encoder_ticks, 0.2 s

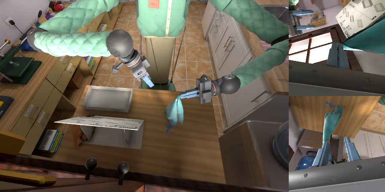R joints 78 42 -71 119 93 -77 -39, 661 -24 403, 1 45 -89, -91 -37 -20, 36. L joints 45 61 -57 120 132 -25 -2, 686 131 341, 26 -95 -14, 40 24 -88, 2. Torso joints 824. Base. Camera 1025 19 868, -52 -10 -85, -11 99 -5
2939,2528,1237,3405,3109,1169,1601,36,2557,2743,1402,3415,3549,1765,2027,2,824,0,0,2048

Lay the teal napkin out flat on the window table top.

2897,2561,1256,3425,3103,1234,1613,33,2667,2760,1318,3416,3461,1723,2156,0,823,0,0,2048
